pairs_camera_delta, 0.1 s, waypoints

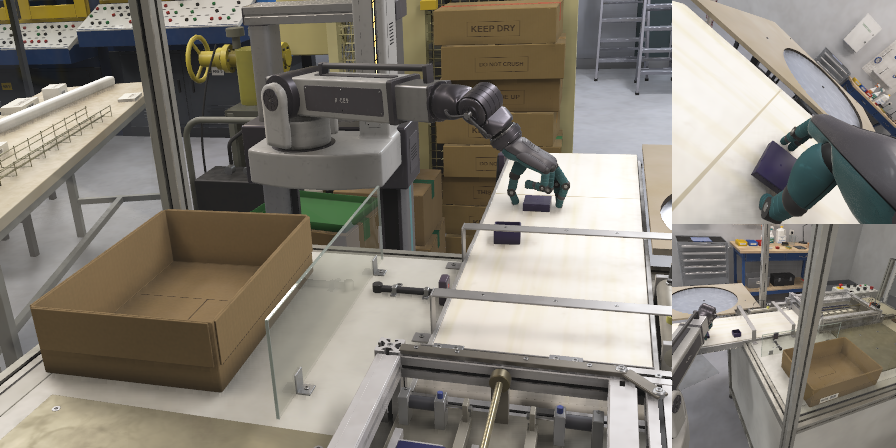R 410 -50 1583, 7 93 36, 95 5 -32, 72, tips 15 4 122, 24 91 123, 6 91 123, -9 31 78, -18 32 70. Camera 574, -7 -93 -36

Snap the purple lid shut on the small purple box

position x=+0 y=+0 z=+0 rotation rx=+0.0 ry=+0.2 rz=-0.3 grip=-11 thumb thumb_x=+0 thumb_y=+6 thumb_z=+0 index index_x=+0 index_y=-5 index_z=+1 middle middle_x=+0 middle_y=-5 middle_z=+0 ring ring_x=+0 ring_y=+0 ring_z=+0 little little_x=+1 little_y=+0 little_z=+0
